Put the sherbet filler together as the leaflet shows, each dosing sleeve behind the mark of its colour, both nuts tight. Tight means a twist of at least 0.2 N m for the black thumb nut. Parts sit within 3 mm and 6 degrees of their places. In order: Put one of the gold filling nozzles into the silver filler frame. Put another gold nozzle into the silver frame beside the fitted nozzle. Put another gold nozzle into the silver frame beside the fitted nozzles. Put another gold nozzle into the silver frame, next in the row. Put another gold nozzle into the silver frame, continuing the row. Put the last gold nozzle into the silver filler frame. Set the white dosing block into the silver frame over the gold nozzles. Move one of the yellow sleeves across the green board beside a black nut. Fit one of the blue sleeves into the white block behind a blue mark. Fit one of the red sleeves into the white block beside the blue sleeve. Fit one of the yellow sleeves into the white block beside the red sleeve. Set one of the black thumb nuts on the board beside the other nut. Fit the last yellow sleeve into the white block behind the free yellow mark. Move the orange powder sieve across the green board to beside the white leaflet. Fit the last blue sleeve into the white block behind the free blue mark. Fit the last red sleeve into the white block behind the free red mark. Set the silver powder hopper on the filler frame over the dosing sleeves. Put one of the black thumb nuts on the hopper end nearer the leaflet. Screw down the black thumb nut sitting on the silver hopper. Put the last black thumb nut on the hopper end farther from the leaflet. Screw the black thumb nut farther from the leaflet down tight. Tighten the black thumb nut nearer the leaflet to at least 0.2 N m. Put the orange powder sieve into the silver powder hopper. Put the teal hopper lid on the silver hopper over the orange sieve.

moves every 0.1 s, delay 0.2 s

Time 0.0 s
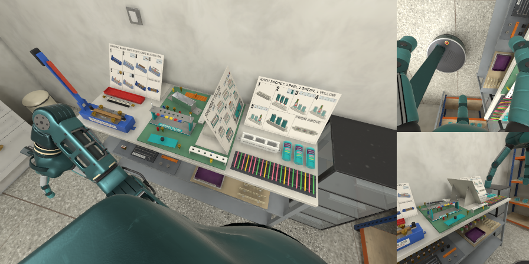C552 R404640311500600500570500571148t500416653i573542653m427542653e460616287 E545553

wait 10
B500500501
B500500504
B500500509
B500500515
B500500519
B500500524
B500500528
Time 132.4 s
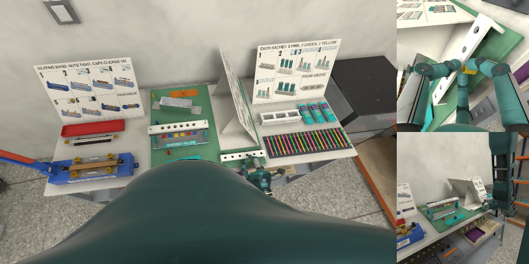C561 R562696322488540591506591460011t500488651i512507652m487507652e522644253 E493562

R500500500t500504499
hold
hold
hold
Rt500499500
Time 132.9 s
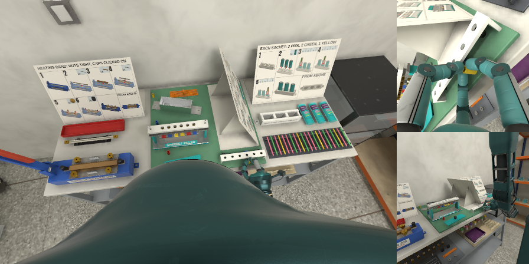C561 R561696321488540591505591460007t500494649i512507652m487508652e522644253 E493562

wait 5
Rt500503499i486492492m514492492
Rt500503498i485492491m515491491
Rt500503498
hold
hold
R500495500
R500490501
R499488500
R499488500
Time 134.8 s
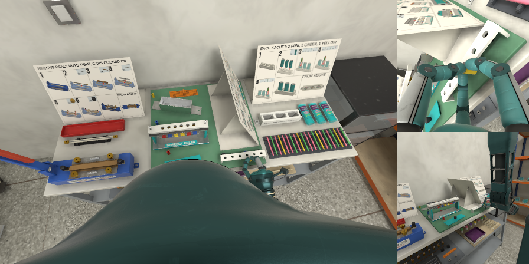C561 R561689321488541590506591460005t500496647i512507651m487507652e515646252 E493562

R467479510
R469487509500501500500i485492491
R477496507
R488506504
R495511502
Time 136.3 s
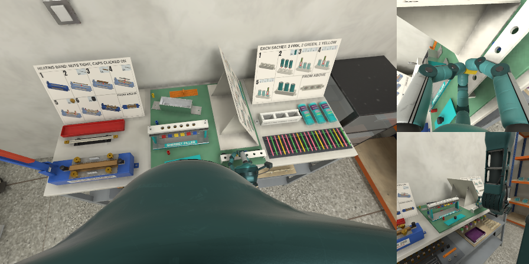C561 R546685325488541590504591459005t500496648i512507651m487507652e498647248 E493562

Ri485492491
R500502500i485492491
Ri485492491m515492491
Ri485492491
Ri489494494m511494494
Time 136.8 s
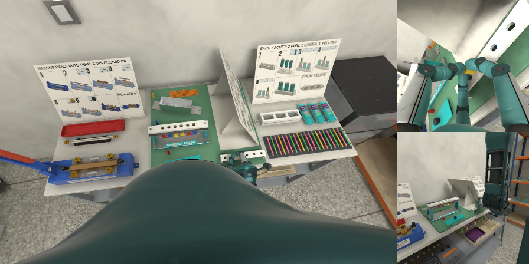C561 R546689325488541591504591460005t500496647i512507651m487507651e500647249 E493562

R500501500i496498498m504498498
Rt500499500i501500500m499500500
R500500500t500498500m499501500
Rt500497500i501501500m499501500
R500499500i502501500m498501500
R500497500t500492502i505503500m495503500
R500490500t500489503i507504500m493504500
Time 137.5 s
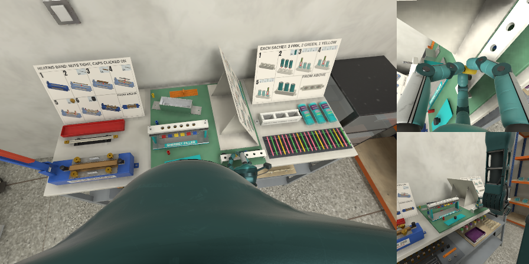C561 R546689325488541590504591459010t500493647i514508652m485509652e500647248 E493562

R499484500t500488504i505503500m496503500
R499487500t500491504i503502501
Rt500494503m500500501
hold
hold
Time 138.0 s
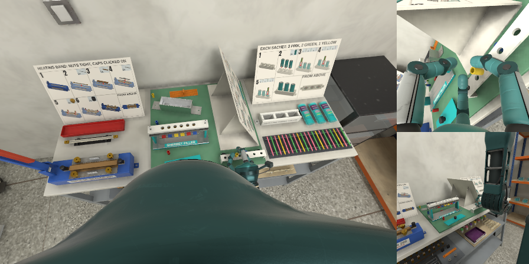C561 R546684325488541590505591459028t500480652i520512652m480512652e497647248 E493562

R502497491500500498500t500499500
R503494483500499496500
R505494480500497488500
R507498484500495480500t500501500i499500500m501499500
R510502488500493471500t500504499i495497498m505497498
R511507492500491466500t500502500i498499500m502499500
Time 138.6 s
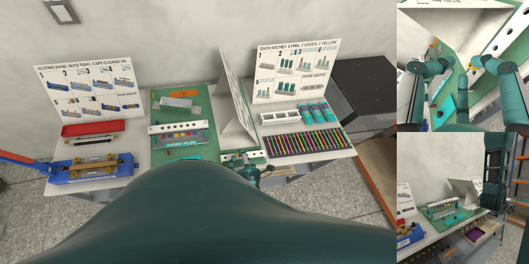C561 R547682320490542590512591459030t500477652i520512653m480512653e496647248 E493562

R511510494500490463500t500504499i495497498m505497498
R511511495501490462500t500499501i501501501m499501501
R509511496501490462500t500499500
R508512498500490462500
R507513499500489462500t500499500
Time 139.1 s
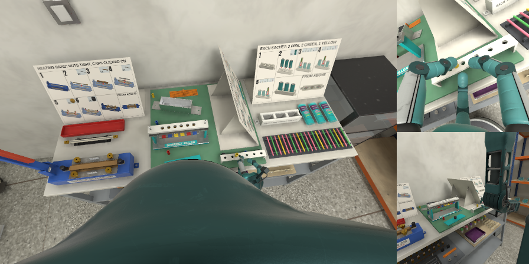C561 R552686315503543590566567466021t500481652i516509651m484509652e502647249 E493562

R506513500501488463500
R506512500502486464500
R507511499502485464500
R507511498502483465500
R506510498501482467500
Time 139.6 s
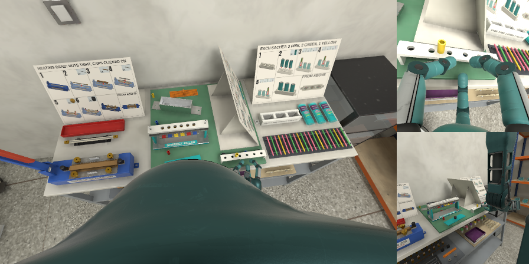C561 R556692315510535593598511485026t500479652i518511653m482511653e508647250 E493562

R505509502501484472500
R504507506501487477500
R503504513501492485500
R501502517500496492500
R500500512500498497500
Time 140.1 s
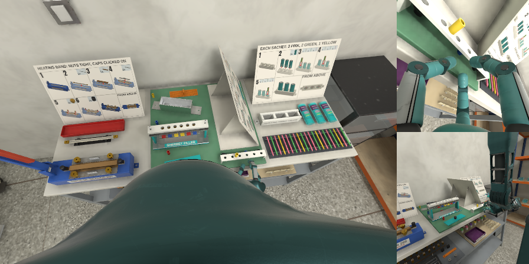C561 R559697315500528596590458512026t500479652i518511653m482511653e515646252 E493562

hold
hold
R500500500
R500500501
R499500506
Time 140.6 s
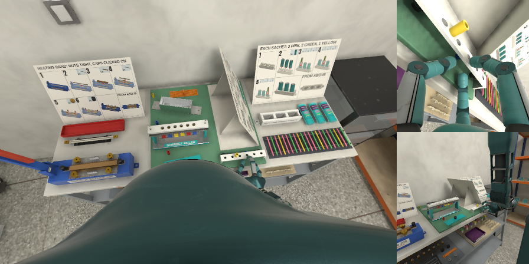C561 R559697320498527596586452515026t500479652i518511653m482511653e517645253 E493562

R499500510
R499500513
R500500514
R500500514
R500499513
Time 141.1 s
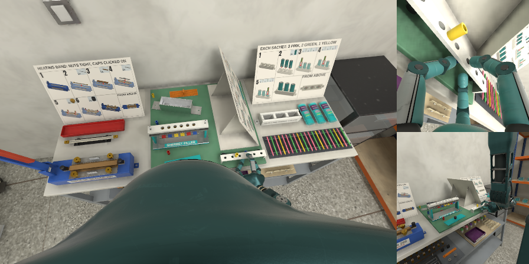C561 R559697322498527596586452515026t500479652i518511653m482511653e517645254 E493562

R500499513
R501500514
R500501514
R500501511
R502500505
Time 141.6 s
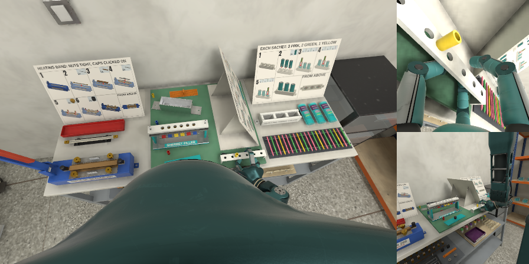C561 R559697329498527596586452515026t500479652i518511653m482511653e519645256 E493562

R505500499
R506500496
R506500495
R506500495
R506500496
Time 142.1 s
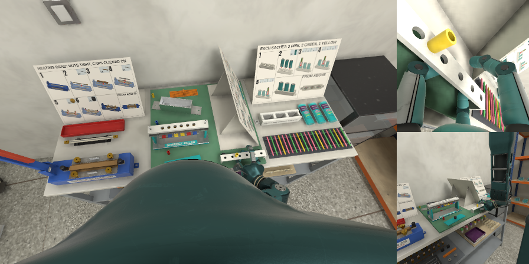C561 R560697333498527596586452515026t500479652i518511653m482511653e522644257 E493562

R506500496
R506501496
hold
R502500499
hold
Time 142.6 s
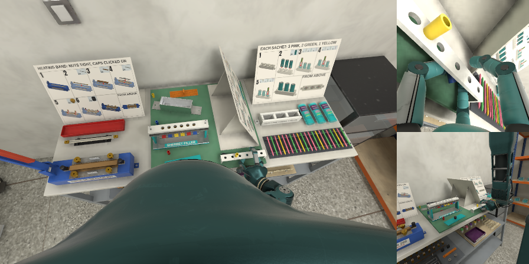C561 R563697330498527596586452515026t500479652i518511653m482511653e524644257 E493562

hold
hold
hold
R499500500t500497500i502501500m498501500
hold
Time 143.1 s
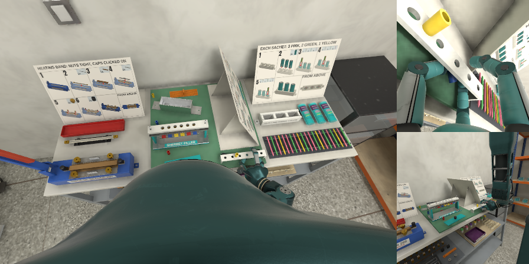C561 R564697330498527596586452515026t500479652i518511653m482511653e524643257 E493562

R499500500499498500500t500496500i504502500m496502500
R500500500497496499500
R501499499495494499500
R501498498494492500500
R502499498494490500500
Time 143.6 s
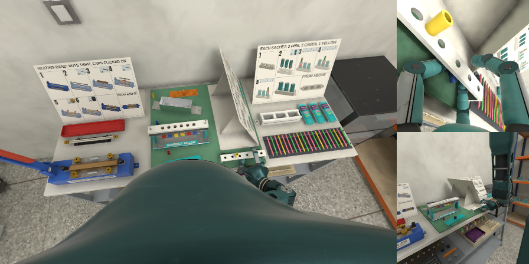C561 R563697330495530595585452520034t500475652i522513653m478513653e525643258 E493562

R502500498494490499500
R502501498494490498500
R502501499493490498500
R502500499494490499500
R502500499495491499500
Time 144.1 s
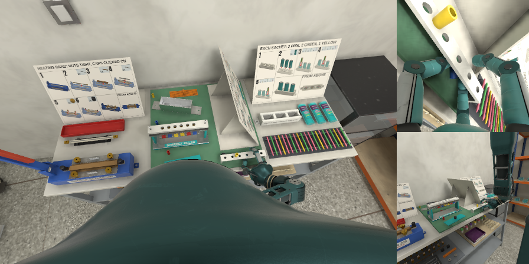C561 R564698328480540589580453539035t500474652i522513653m478513653e532641261 E493562

R501500499496494499500
R501501500497496499500
R500502500
R499503500t500503500i497498500m503499500
R499503499t500503499i496498498m505497498
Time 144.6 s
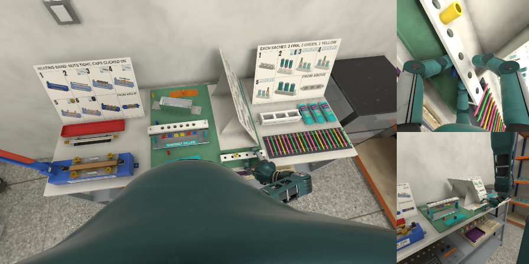C561 R564698328471547583573455551035t500474652i522513653m478513653e538637265 E493562

R500503499t500506498i491495497m509495497
R500503499t500507497i490494495m510494495
R500503499
R500503499i489494496
Rm502499500
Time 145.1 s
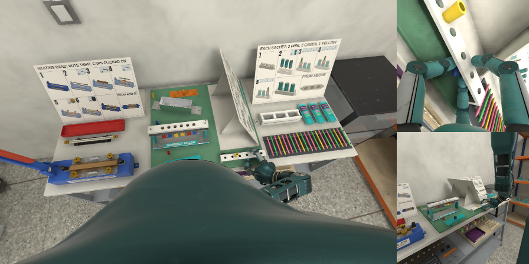C561 R564699328470547583573455551022t500481650i521512652m487508649e539637265 E493562

hold
hold
hold
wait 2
R500503498499502500500
R500503497499503500500
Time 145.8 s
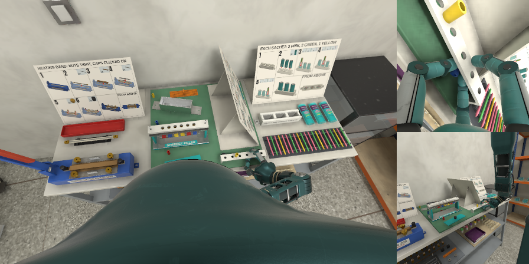C561 R564699328470546584573455551020t500483649i521512652m489506649e539637265 E493562

R501503495499505500500
R501503493499507500500t500498501i491495496m498501500
R501503492499508500500m498501501
R501503492499508501500
R501502492499507501500i491495496
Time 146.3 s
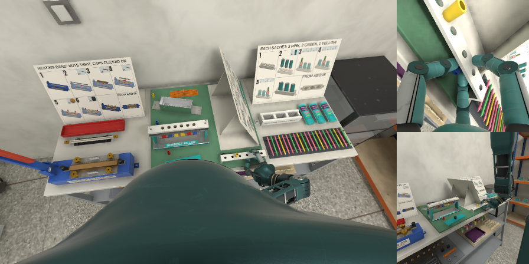C561 R565699326477547585577455546021t500482650i522513653m488507649e536639263 E493562

R501502492500507500500
R500502494500505500500
R500502496500504500500
R500500500500499500500
R500500501
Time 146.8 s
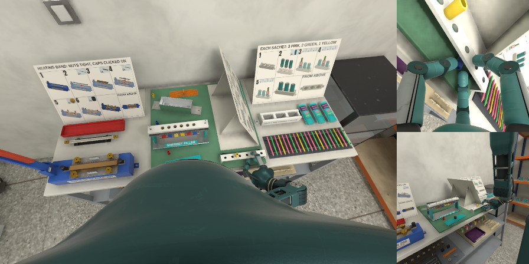C561 R565699324485546587581455538023t500481650i523513653m487507650e530642259 E493562

Rt500501500i490494497
hold
hold
Ri492495497
hold
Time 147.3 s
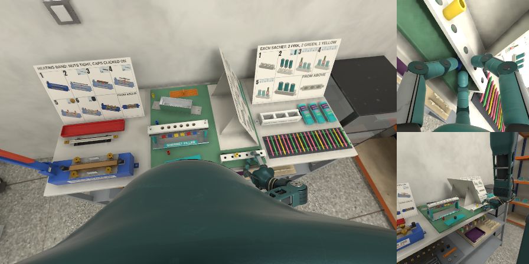C561 R565699324484546587581455539021t500482650i521512653m487507650e530641259 E493562

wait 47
R500501500t500498501i495497498m497502501
R498500502499498500500t500494502i500500499m493504502
R497501505498496501500t500492502i502501500m490505503
R497501506498495501500i503502500
R498501506499496500500t500499500i501500500m498501501
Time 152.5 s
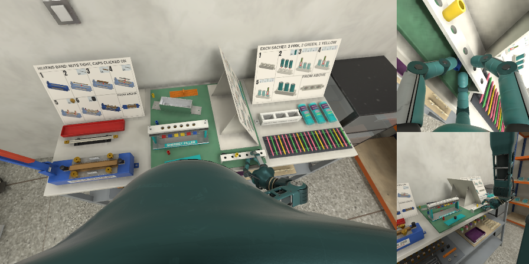C561 R565698324482546587580455540026t500479652i520512652m483510651e530641260 E493562

R498502504500497500500t500506499i493496498m506496498
R499504502t500508498i490494497m509495497
R499504500t500506498i492495497m507496497
R500505499t500502499
Ri493496497
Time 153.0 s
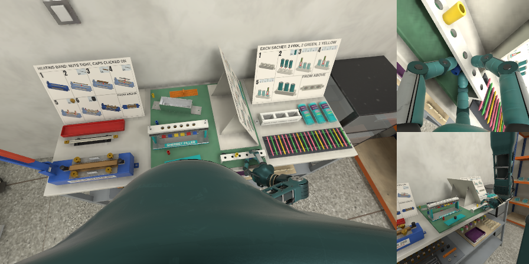C561 R564699326477547585578456545023t500481651i521512652m485508650e534640262 E493562

R500505500
R499505500
hold
hold
R500501499t500499501i492495498m499501501
R501498497t500496501i495497499m495503502
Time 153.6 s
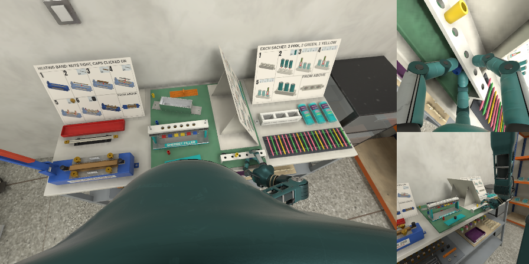C561 R564699326477546586578456545022t500482650i522513652m487507649e534639262 E493562

R500498498499502500500t500494502i498499500m492505503
R499500499499504500500t500494502i500500499m492505503
Ri501500500
Rt500502500m501500501
Rt500502499i496498499m502499499
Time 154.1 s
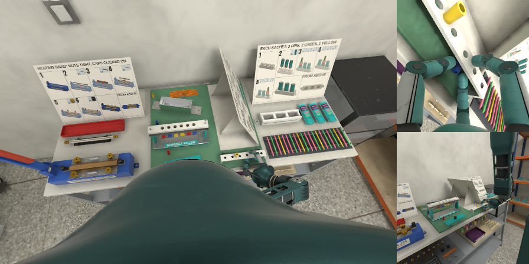C561 R564699325480547586579456543030t500477652i522513653m481511651e532640261 E493562

R500502500t500506498i492495497m507496497
R500503501
R500504501t500503499m504498498
R500504500m502499499
hold
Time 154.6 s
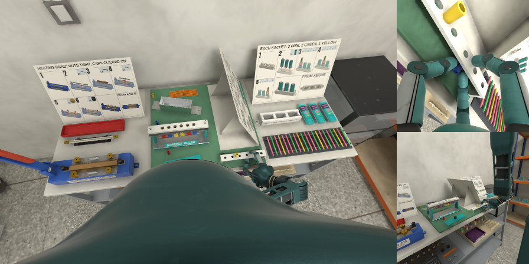C561 R564699325480547586579456542024t500481651i521512652m485509650e532641261 E493562

R500504500
hold
hold
R500500500
R500497499t500499500i493496498m498501501
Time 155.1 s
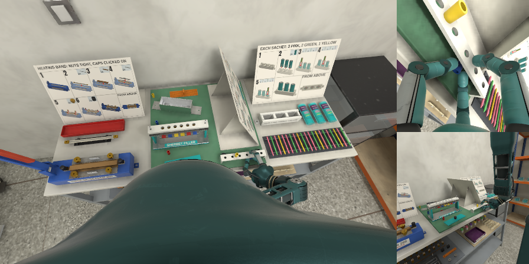C561 R564699326480547586579456542023t500482651i522513652m487508649e532640261 E493562

R500498502t500496501i497498499m494503502
R499499504t500494502i500500501m492505503
R499500504t500494502i501501501
Rt500500501m499500502
Rt500503499i497498498m503498499
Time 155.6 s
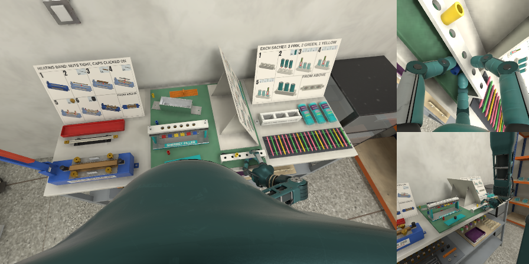C561 R564698326480548586579456542028t500478652i521512652m481511651e532641261 E493562

R500501501t500506498i493496497m507496497
R500502500
R500504500t500504499i493496498m505497498
R500505500
R500505500m501499500
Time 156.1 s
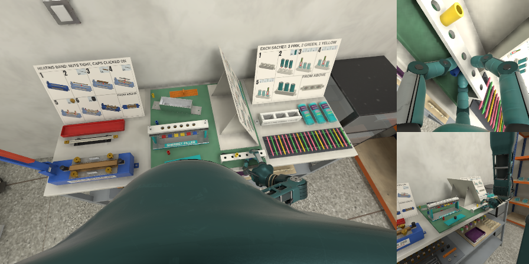C561 R564699326480547586579456542022t500481651i520512652m486508650e532641261 E493562

hold
hold
hold
R500504498
R501504496
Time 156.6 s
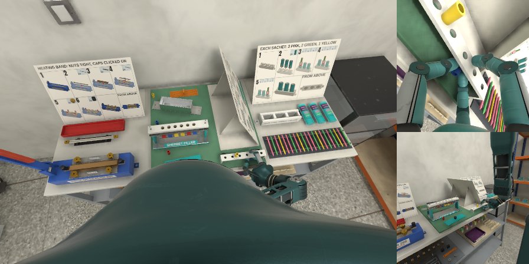C561 R564699327480547586579456542021t500483651i521512652m487507649e533640262 E493562

R501504495
R501503494i489494496
R501503492i488493495
R501503490
R501503490m500501500
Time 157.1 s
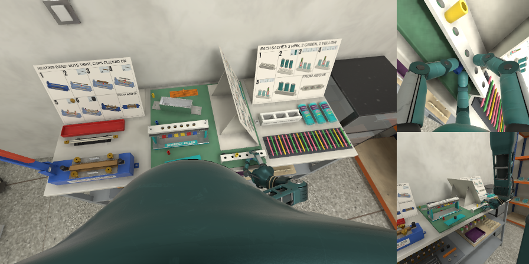C561 R564699325480547586579456542023t500483651i524514654m487507650e532640261 E493562

R501503492m500501500
R500503494t500499500m500501500
Rm501501500
Rm501501500
Rt500501500i489494496
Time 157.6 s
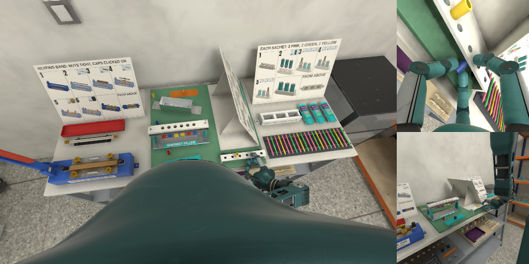C561 R565699322480547586579456542023t500482651i524514654m487507650e532641260 E493562

hold
R500500498t500499500i492495496m498501501
R500497499t500495501i495497498m494504502
R499496500t500493502i498499499m491505503
R499498502t500494501
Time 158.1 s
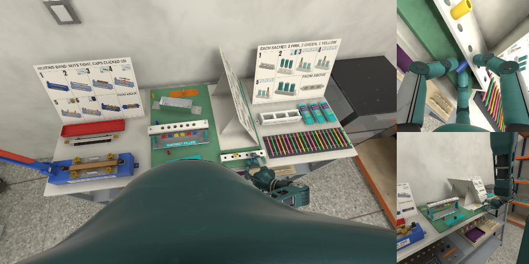C561 R565699322480547586579456542023t500482651i523513653m487508650e532641259 E493562

R499499503t500496501
R499500503
R499500502
hold
hold
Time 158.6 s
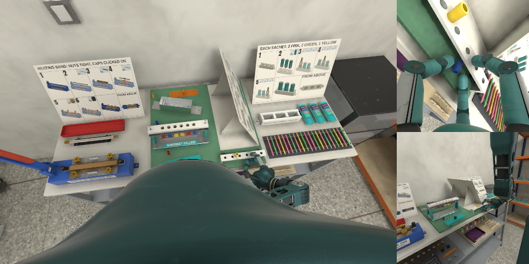C561 R564698323480548586579456542033t500475653i521512653m479512653e531641260 E493562

hold
R500500502497498499500t500498500i502501500m498501500
R501499504494495498500
R501499506492494497500
R500501505493494498500
R499501503495496499500
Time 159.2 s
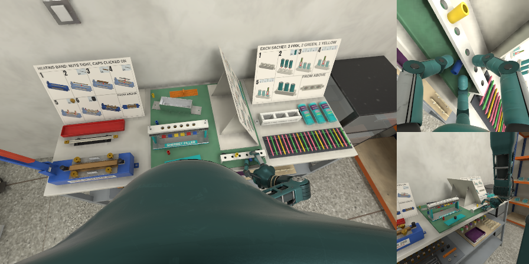C561 R564698324478551583577457547036t500474652i522513653m477513653e532641261 E493562

Rt500502500i497498500m503498500
R500502501i497498499m503498499
Rt500505498i492495497m508496497
R500503500
R500504500t500504499i492495497m506497498
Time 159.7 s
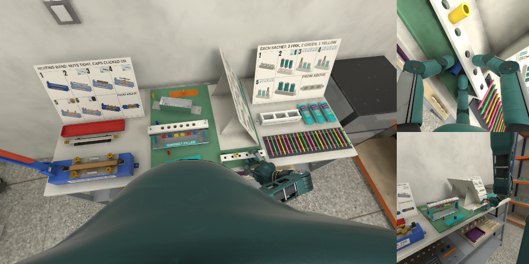C561 R564698325475557578574459554033t500476652i522513653m479512652e534639264 E493562

R500505499
R500500500500500500500
hold
Rt500502500i491495497m501499500
hold
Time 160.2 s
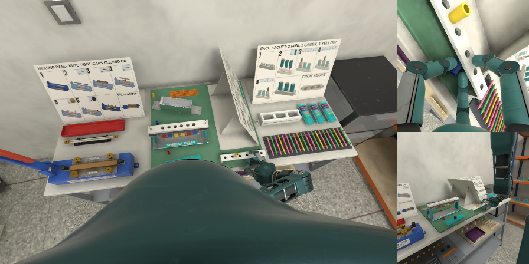C561 R564698325475557578573458554024t500480651i521512652m485508650e534639264 E493562

hold
hold
hold
hold
hold
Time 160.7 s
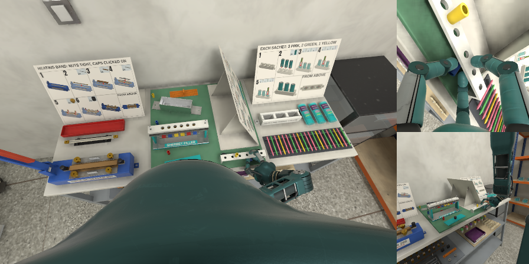C561 R564698325475557578573458554021t500482651i520512652m486508650e534639264 E493562

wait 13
R500503500
R500504500
R500505499
R500507500
R500507500i492495497
R500507501
hold
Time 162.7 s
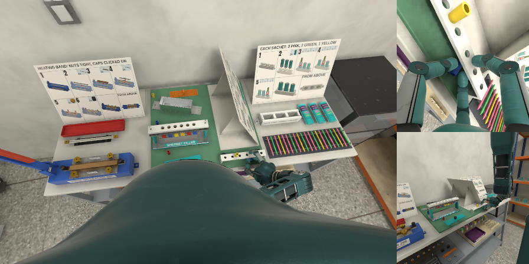C561 R564699325474556579573458554023t500482651i522513652m486508650e534639264 E493562

hold
hold
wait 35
R500502500t500499500i491495497m499500500
R500498499t500496501i495497499m495503502
R500497499t500492501i500500499m491505502
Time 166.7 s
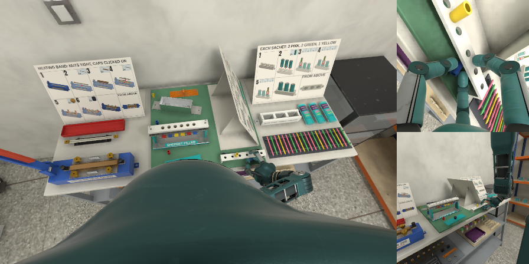C561 R564699325474555579573458553023t500482651i523513652m486508650e535639264 E493562

R500499499498501500500t500491501i502501500m490506502
Rt500494501i503502500
R499500499m496502501
hold
Rt500501500i498499500m501499500
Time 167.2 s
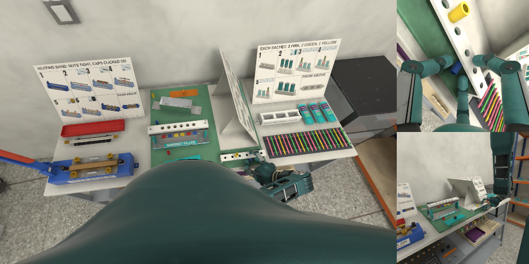C561 R564698324475558578574459554038t500473652i523513652m476514652e533640263 E493562

Rt500506498i492496497m507496497
Rt500510497i487493495m512493495
Rt500514495i482490492m518490492
Rt500506498i490494496m508495497
Rt500497501i497498499m497502502
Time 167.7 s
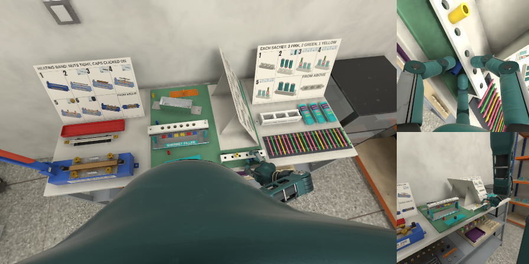C561 R564698324475557578574459554025t500479650i519511651m484510649e533640263 E493562

hold
hold
Rt500501501i495497499m500500501
Rt500502500
hold
Ri495497498
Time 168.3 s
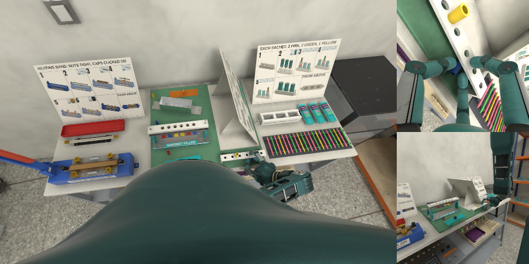C561 R564698324475557578574459554024t500479650i519511651m484509650e533640263 E493562

R500502500
R500503500
R500504500
R500505500499500500500
R500505500
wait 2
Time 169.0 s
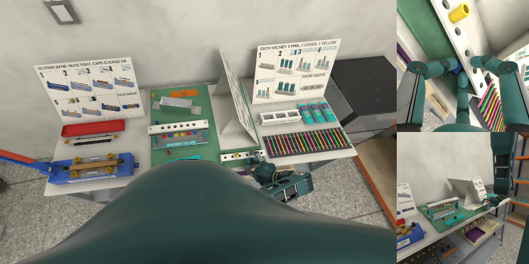C561 R564698324475557578574459554022t500481650i520511652m485508650e534640264 E493562

R499505501
hold
hold
R499504501
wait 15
R499505501501500501500
R500505500504500502500
R500505499505500502500
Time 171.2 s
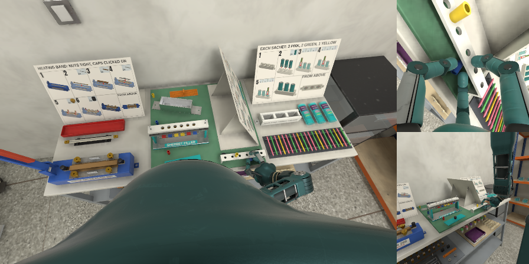C561 R564698324475557579574459553023t500481650i521512652m485508650e534640263 E493562

R500504499505500502500
R500504499505500502500
R500504499504500501500
R500503499502501501500
hold
